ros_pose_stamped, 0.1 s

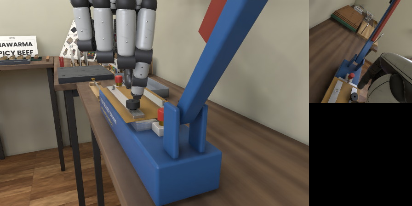R 520 -163 125, 1 0 -100, -14 -99 0, 18, tips 21 39 176, 21 94 178, 9 62 105, -14 57 94, -30 56 84. Base. Camera 411 -507 205, 37 88 -31, 92 -39 0
pose: {position: {x: 0.5198, y: -0.1634, z: 0.1248}, orientation: {x: -0.998, y: 0.069, z: -0.003, w: 0.002}}
gripper: {position: 0.0177}
thumb: {thumb_x: 0.0209, thumb_y: 0.0390, thumb_z: 0.1763}
index: {index_x: 0.0213, index_y: 0.0943, index_z: 0.1781}
middle: {middle_x: 0.0091, middle_y: 0.0617, middle_z: 0.1052}
ring: {ring_x: -0.0142, ring_y: 0.0573, ring_z: 0.0937}
little: {little_x: -0.0302, little_y: 0.0558, little_z: 0.0841}
base: {forward: 0.0000, left: 0.0000, turn_left: 0.000}

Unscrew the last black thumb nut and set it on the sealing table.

pose: {position: {x: 0.5165, y: -0.1650, z: 0.1165}, orientation: {x: -0.996, y: 0.093, z: 0.001, w: -0.002}}
gripper: {position: 0.0175}
thumb: {thumb_x: 0.0212, thumb_y: 0.0395, thumb_z: 0.1763}
index: {index_x: 0.0209, index_y: 0.0943, index_z: 0.1779}
middle: {middle_x: 0.0093, middle_y: 0.0615, middle_z: 0.1053}
ring: {ring_x: -0.0142, ring_y: 0.0575, ring_z: 0.0938}
little: {little_x: -0.0299, little_y: 0.0558, little_z: 0.0842}
base: {forward: -0.0001, left: 0.0000, turn_left: 0.000}
